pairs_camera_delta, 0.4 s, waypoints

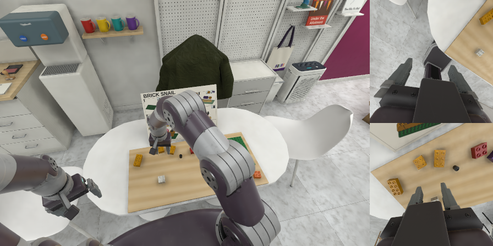R -110 139 830, 1 67 75, 100 1 -2, 48. L -337 259 542, 0 66 75, 83 -42 38, 94. Base. Camera 815, 0 -67 -75

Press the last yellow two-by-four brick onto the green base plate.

R: position x=-133 y=+33 z=+23 rotation rx=+0.1 ry=+1.8 rz=+2.9 | L: position x=+0 y=+0 z=+0 | base forward=+0 left=+0 turn_left=+0.0
